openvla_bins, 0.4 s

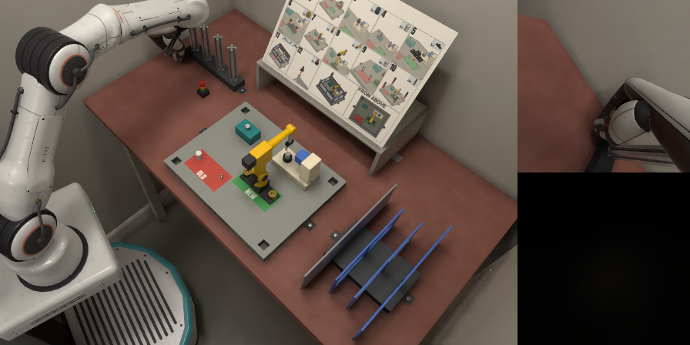R -266 -377 1335, 13 32 94, -86 -44 27, 1, tips 21 49 176, 23 81 178, 9 62 102, -14 57 91, -30 56 82. Base. Camera 956, 0 -53 -85

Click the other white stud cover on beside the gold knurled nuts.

128 127 126 128 128 128 0 128 128 128 128 127 128 128 129 124 128 129 124 128 129 126 128 128 128
